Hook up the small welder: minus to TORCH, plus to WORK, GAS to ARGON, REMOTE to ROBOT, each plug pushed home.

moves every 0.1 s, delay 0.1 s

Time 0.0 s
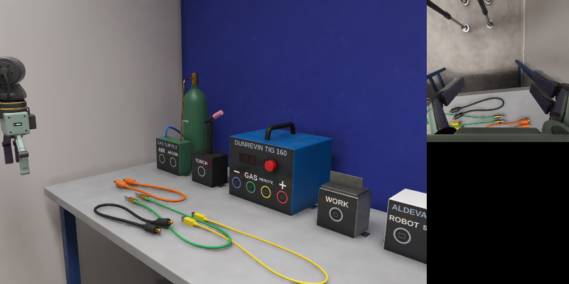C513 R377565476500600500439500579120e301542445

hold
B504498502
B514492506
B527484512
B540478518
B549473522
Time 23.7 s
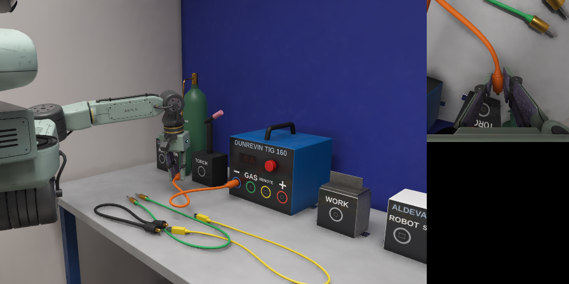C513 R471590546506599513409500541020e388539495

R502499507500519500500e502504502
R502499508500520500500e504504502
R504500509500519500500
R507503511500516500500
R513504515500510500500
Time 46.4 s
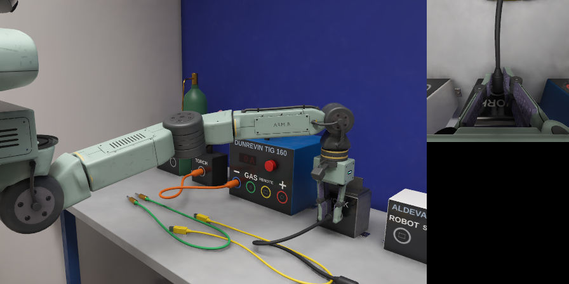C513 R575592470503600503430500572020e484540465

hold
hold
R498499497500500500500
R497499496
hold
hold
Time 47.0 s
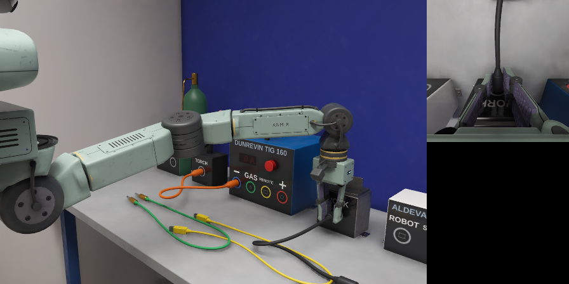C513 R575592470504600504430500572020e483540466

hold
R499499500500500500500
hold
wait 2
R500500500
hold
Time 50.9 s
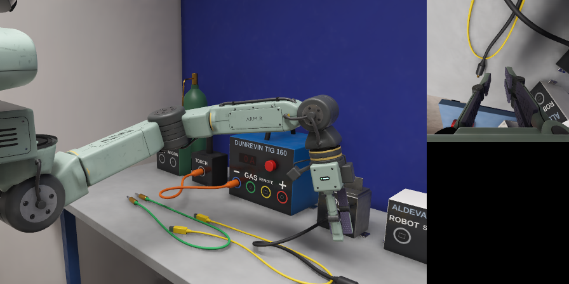C513 R566582425521597487551501586027e475539474

R496509478498518498500
R497510481498516498500
R498509485498514498500
R498506490499509499500
R499503494499505499500
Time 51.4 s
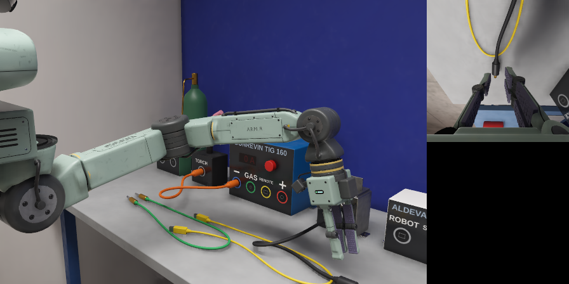C513 R565587416519596478574501567027e476544474

hold
R500501500
hold
hold
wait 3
R500505500
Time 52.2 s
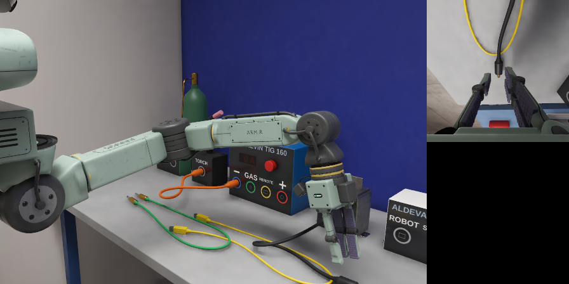C513 R564588415519595477576501565027e476545474

R501512500
R501520501e500506501
R501525501501500500500
R500522500
R500518499
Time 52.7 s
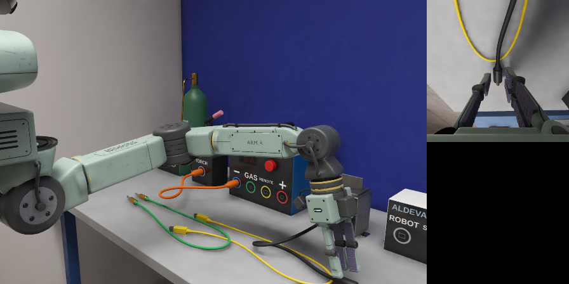C513 R565597415519596478576500565027e476549475

R500512500
R500508501
hold
hold
hold
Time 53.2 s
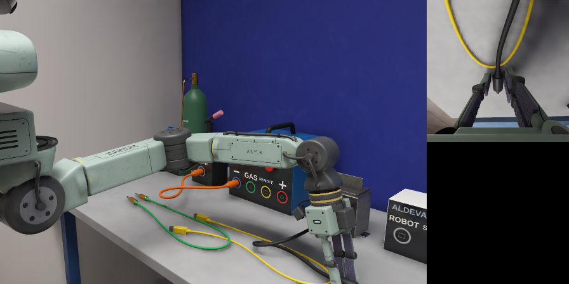C513 R565601415519596478576500565027e476551475

R500501500500500500472
hold
hold
hold
hold
hold
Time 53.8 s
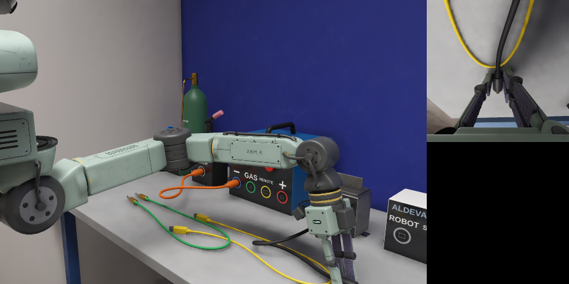C513 R565601415519596478576500566021e476551475

hold
hold
R500492499
R499483500
R492471501500499500500e496483502
R483465503500498501500e489479507
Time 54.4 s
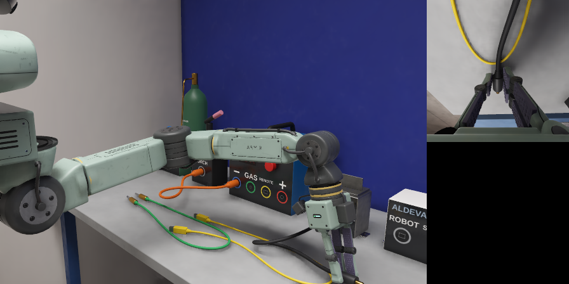C513 R564595415519596478575500566021e475548475

R467471506501496501500e478481516
R454484509501494501500e468488524
R446491510500493501500e461491528
R444493510500493502500e459492526
R443495510501492502500e458492523
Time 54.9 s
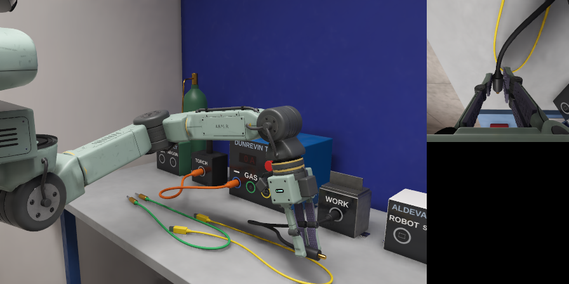C513 R540585419521596481568500573021e458541487

R444495511501492502500e457493520
R444495513500491502500e455493518
R447496515500489503500e454493516
R451496520501485503500e452493513
R458497525501483503500e453494510
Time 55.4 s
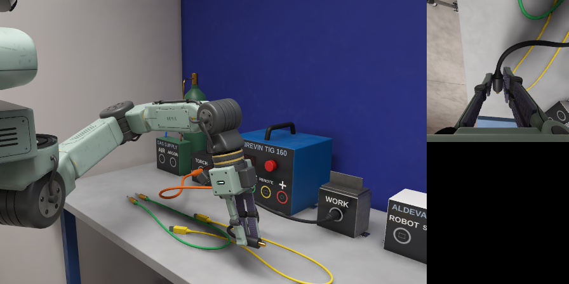C513 R512583426522597486553500585021e434537496

R471498529501481502500e458494506
R484498531500480502500e467494503
R496500531500480502500e478494501
R504500532501480502500
R511501532501480501500
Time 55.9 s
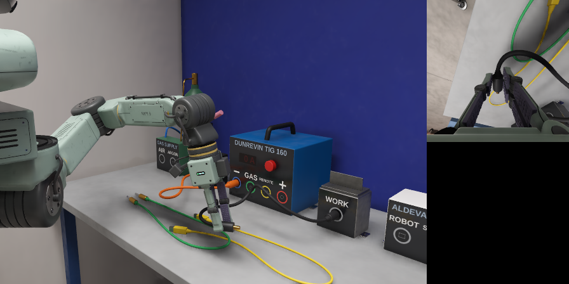C513 R505582442522597495521501598021e419534497

R515502532501480501500
R519502532501480500500
R520502532501480500500e505492497
R521502532501480500500e507492497
R520502531500481500500e509494497
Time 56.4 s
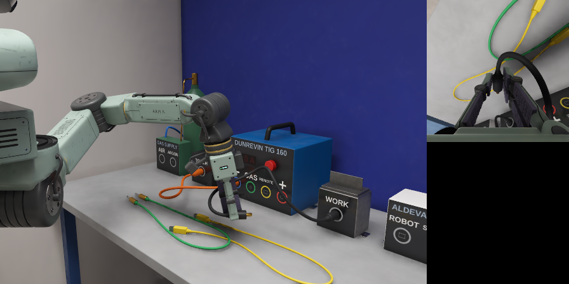C513 R514584459521598503485500599021e421531496

R520502531500481500500e510495497
R521501532501480500500e512495497
R521501531501480500500e514496497
R521501531500480500500e515497497
R520502532500480500500e516499497
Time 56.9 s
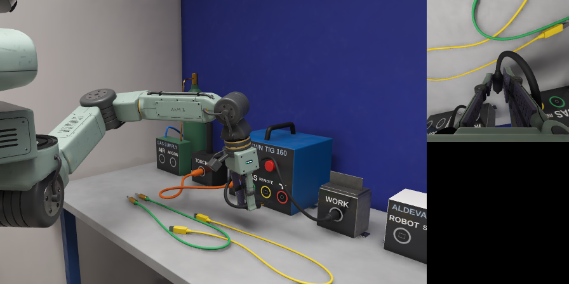C513 R525585475517598509451500587021e428529495

R520503531500481500500e517500496
R520505529500484500500e518502496
R520508526501488500500e518505497
R519511523501493500500e517508498
R518513519e515510499
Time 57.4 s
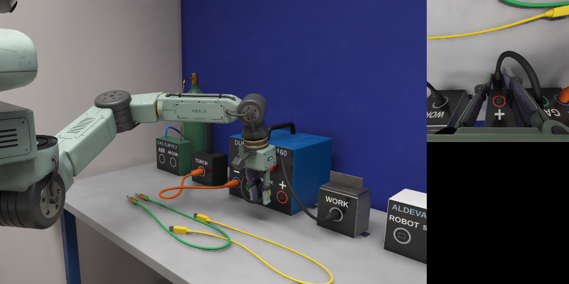C513 R535588490513598514431499572021e438531493

R515510514500499499500e511508499
R511503509
R505500505
hold
hold
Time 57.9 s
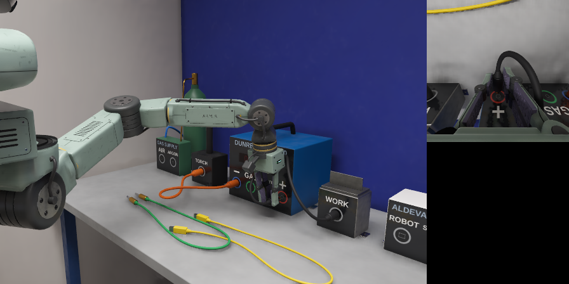C513 R540591494514598514430500571021e441534493

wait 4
R500499501
R501499502499499499500
R502500503
R503500504
R504500504
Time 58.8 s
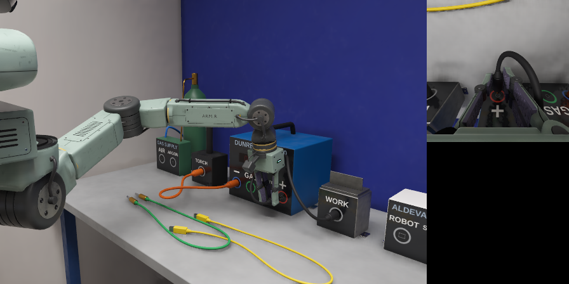C513 R540591495514598513429501571021e442534493

R504500504
R504500504
R504499504
R504499505
R504499504
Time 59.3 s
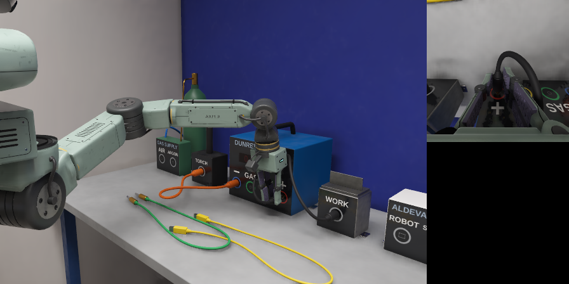C513 R543591497514598513429501571021e444535492

R505500505
R506500506
R505500506
R506500507
R507500508
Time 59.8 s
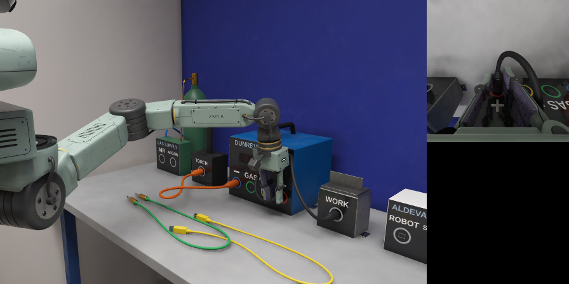C513 R544591498513598513430500571021e446536492

R500501500500500500500
R499500500500500499500
hold
hold
hold
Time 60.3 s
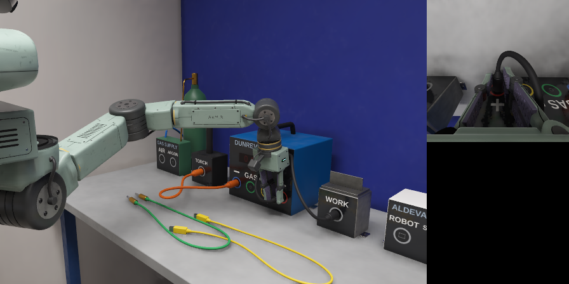C513 R544591499514598514430500571021e445536492

hold
R499499499
R498499499
hold
R498499498499499500500
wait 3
R497499499
hold
R499498500
R501498502
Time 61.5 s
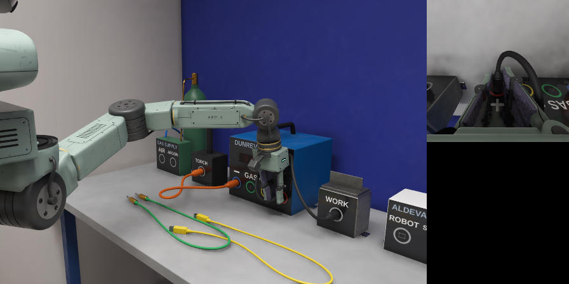C513 R544591499515598514429501571021e445536492

R502498503
R504499505500500500500
R505499507
R507499508
R509499509
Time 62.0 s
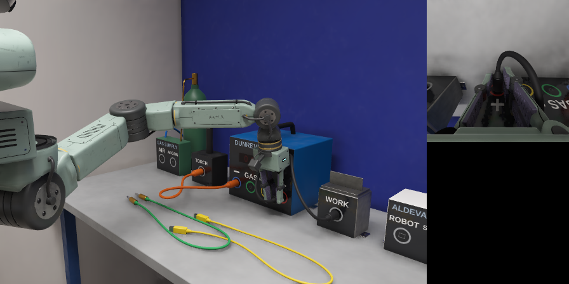C513 R544591499514598514429500571021e445536492

R500501500
R499500500
hold
hold
hold
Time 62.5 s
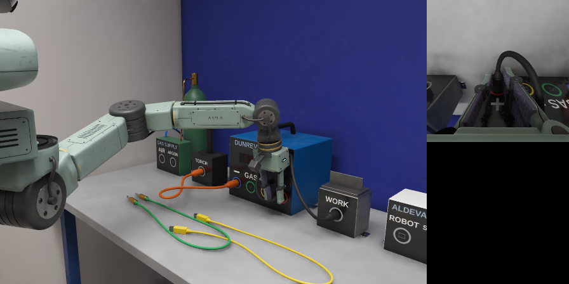C513 R544591499515598515429500571021e445537493

hold
R499498500
R498498499
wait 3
R500499500500500500500
hold
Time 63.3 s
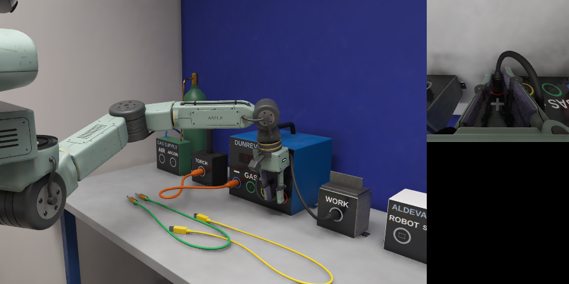C513 R544591499516598515429500571021e445536493

hold
hold
R499499500499500500515
R498499499499500501507
R498499499498500501500
hold
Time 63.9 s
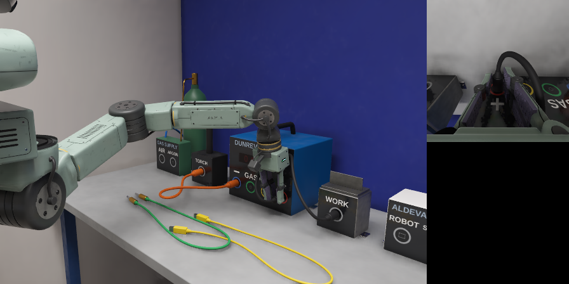C513 R544591499515598515429500571027e445536493

hold
hold
R500497500
R498491497
R496484493
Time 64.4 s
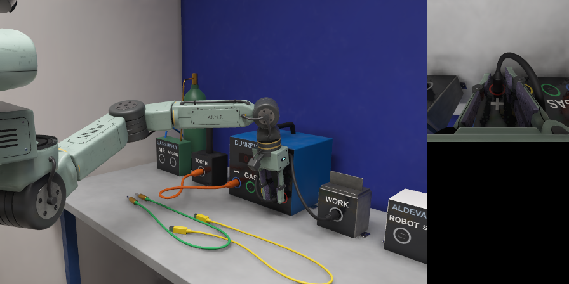C513 R544589498515598514429501571028e444536492

R493477490
R490474486
R486473481e490481497
R483475479
R483478477
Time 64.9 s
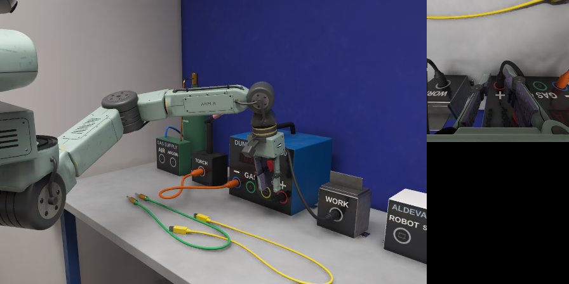C513 R538577490516598514429501571027e439529492

R483482478e492496501
R488488484e497503503
R494493492e500506503
R497497497
hold
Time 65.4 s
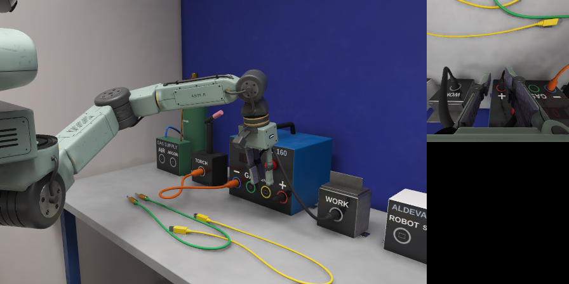C513 R533572483515598514429501571028e437529493

hold
hold
R495499494
R488498488
R478497480
R471496474e480493502
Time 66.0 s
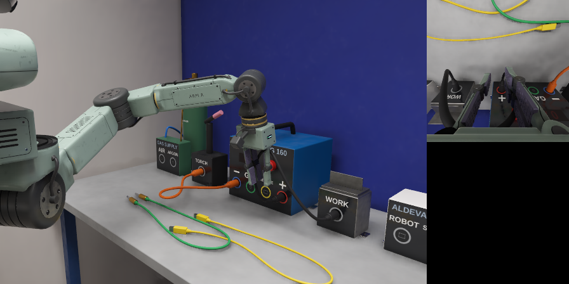C513 R530571480515598514429501571028e433528493

R468496470e478491501
R468496469e481492501
R468496468e482494501
R467496470499499501500e482494500
R463497476499496501500e477494499
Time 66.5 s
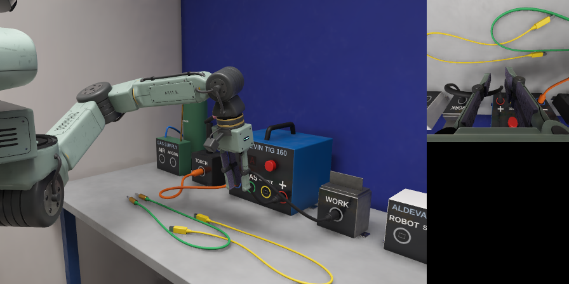C513 R513569464515598514429501571028e423524494

R460499486499492501500
R460501501500487501500
R464502516500483501500
R466503525499481501500
R468503528499480501500e463500497
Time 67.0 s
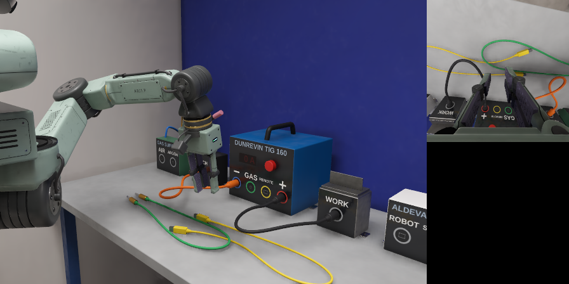C513 R494569463512598517416500554028e405524493

R469503529499481501500e464499495
R470503529500481501500
R469504529500481501500
R470503528500481501500
R469503528500481501500
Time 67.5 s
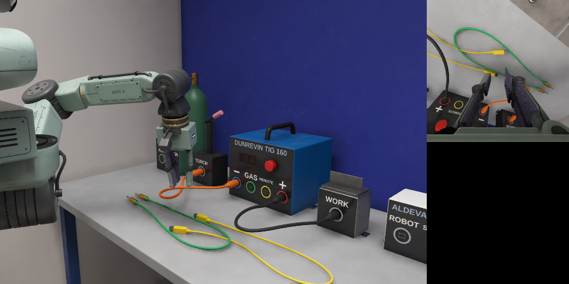C513 R477571478505598519403500522028e387525490

R469503528500481501500e470500488
R470503528500481501500e472498487
R470502528501481501500
R470502528501481501500
R470503528500481501500
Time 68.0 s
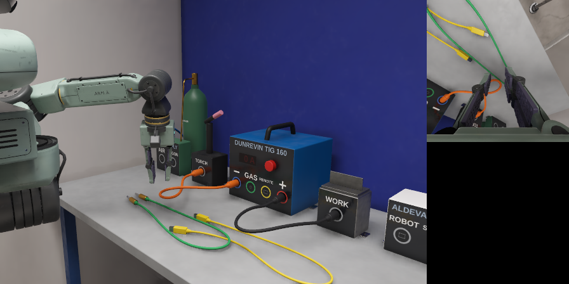C513 R461572493497598519401499488028e372526484

R470503528500481500500
R470503527500481500500e481500488
R469502527500481501500e482498488
R469502527501481501500e485499489
R470503527501481501500e486501490
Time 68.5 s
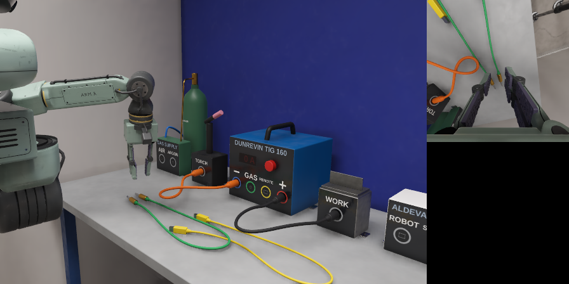C513 R445574507490598516411499454028e362527478

R472503526500483500500e489501492
R475502523500485500500
R480502518501488501500
R486502512501491501500
R491501508500494500500
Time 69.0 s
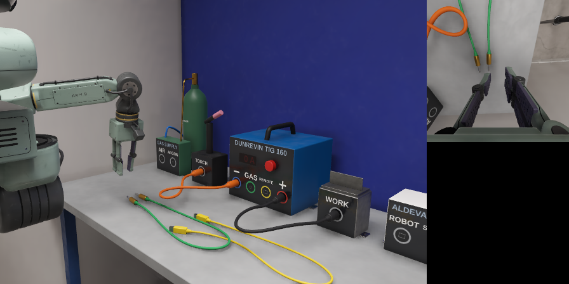C513 R432575519486598513427498432028e358528475

R496500504500497500500
R499500502
hold
hold
B501500500
B509497500
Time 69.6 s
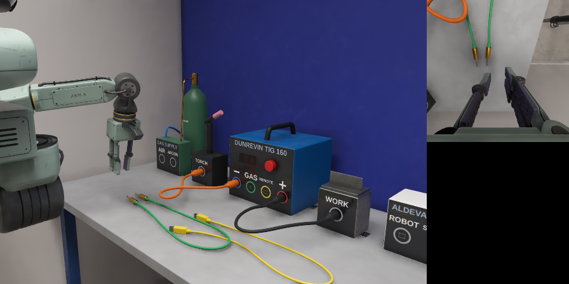C513 R430575520485598513430498429028e358528475

B524492500
B536487500
B541486500
B532489500
B517494500
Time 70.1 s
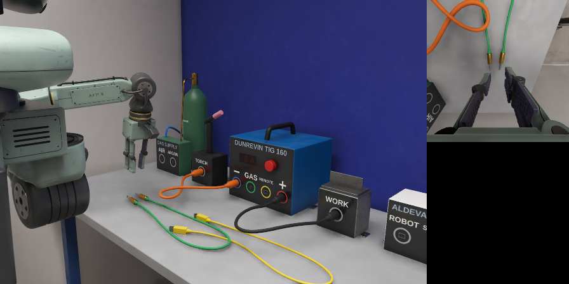C513 R445576527485598513430498429028e373528482

hold
hold
hold
hold
hold
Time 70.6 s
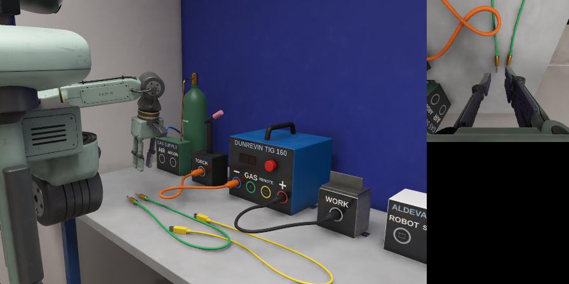C513 R446575528485598513430498429028e374528483

hold
R500505500
R500511500
R500517500
R501520500501500499500
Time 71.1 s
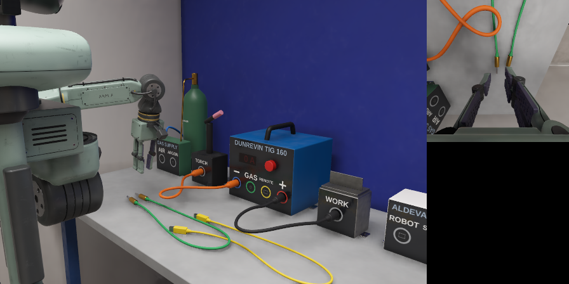C513 R446578528485598513430498429028e374530483

R501522500
R500520501
R500516500
R500510500501500500500e499501499
hold
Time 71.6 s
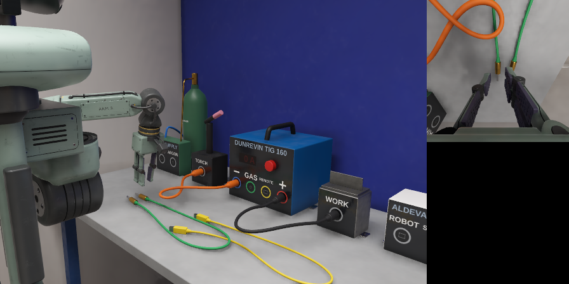C513 R447588528486598513430500429028e372534484

R500501500
hold
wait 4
R500505500
R501511499500501500500
R501519498
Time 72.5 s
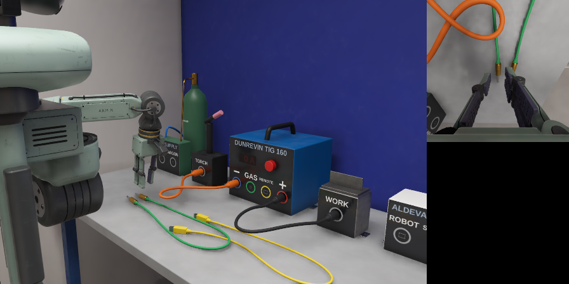C513 R447590528486598514430500429028e372535484

R501523498501500501500
R501522499
R501517500
R500512500
R500508500
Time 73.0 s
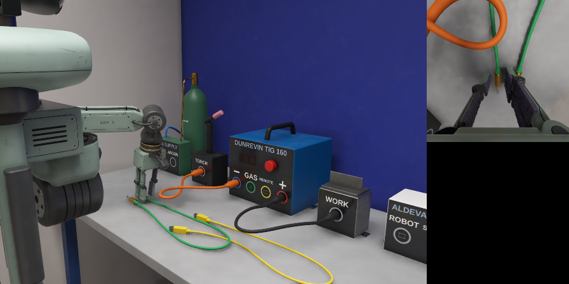C513 R447600528485598515429500429028e372540485

R500504500
hold
hold
R500501500500500500472
hold
hold
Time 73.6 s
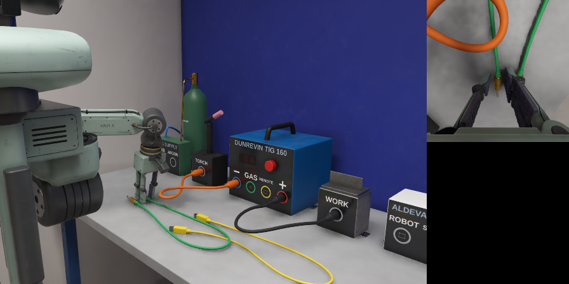C513 R447601527485598515429500429023e372540485

hold
hold
hold
hold
hold
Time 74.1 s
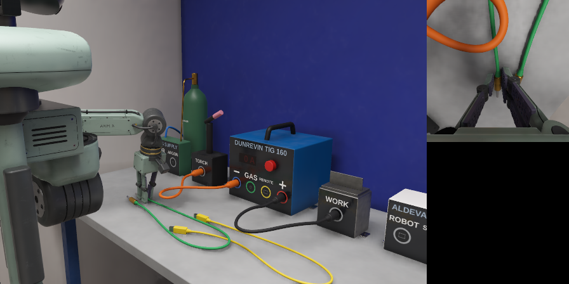C513 R447601527485598515429500429015e372540485

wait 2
R500493500e500493498
R500483500500501500500e500489497
R501469498500502500500e500485496
R503461494499504500500e501483495
R507467486499510500500e501485495
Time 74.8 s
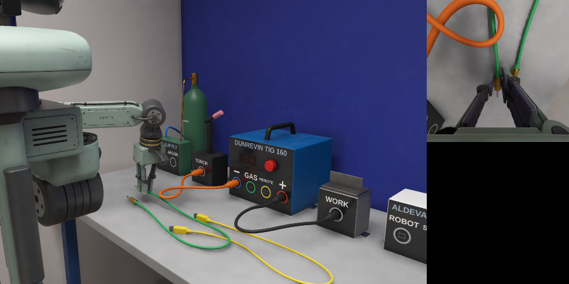C513 R448590526486598516427500431015e372534484

R512478478500516500500
R515487474500519500500
R516491473500520500500
R516493473499520500500
R516493473499520500500
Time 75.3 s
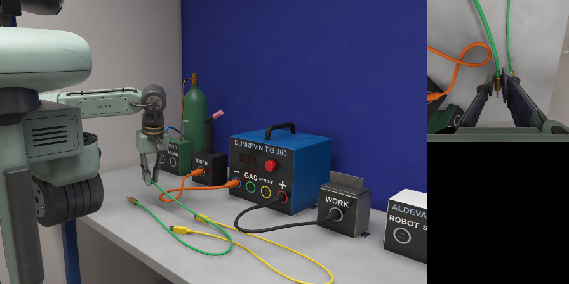C513 R455582514491598520409500459015e372533483

R516493474499520500500e503498503
R517493475499520500500
R519494477500520500500
R520496480500519500500
R522497483499520500500
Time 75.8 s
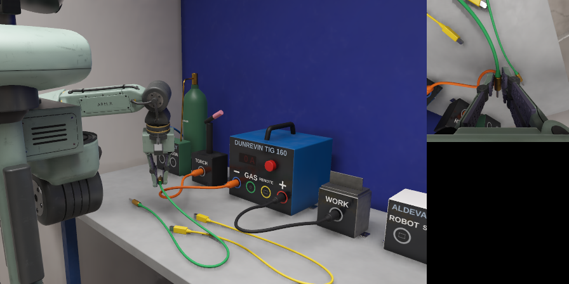C513 R465579501498598522400500494015e376532486

R523498486499520500500
R527500489499520499500e518502513
R530501493500520499500
R532503498500520500500
R535505503500519500500
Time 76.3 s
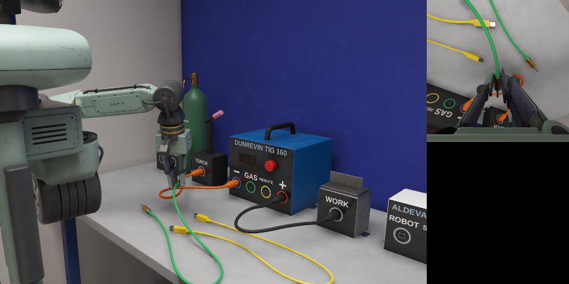C513 R479579496506598520405500530015e387534494

R539507508500519499500
R542509513500520499500
R543510515500520499500e534510515
R542510516500519499500e533508512
R540511517501516499500e531509511
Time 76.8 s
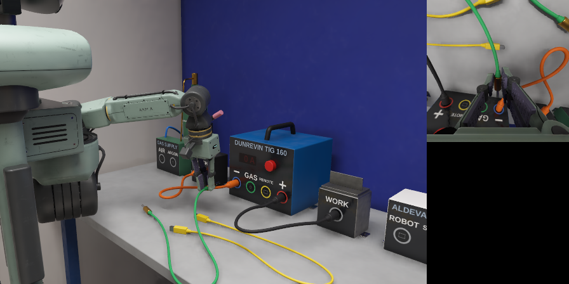C513 R501584503512598515421500561015e404539503

R535514517501512499500e528510509
R528515517501507499500
R520514517
R514508515
R510504511500500500500
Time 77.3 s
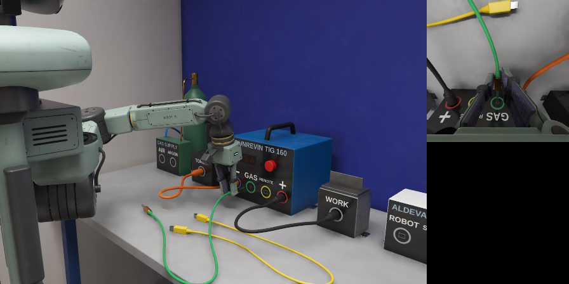C513 R514591511515598514429500570015e416544506

hold
R501500502
hold
hold
hold
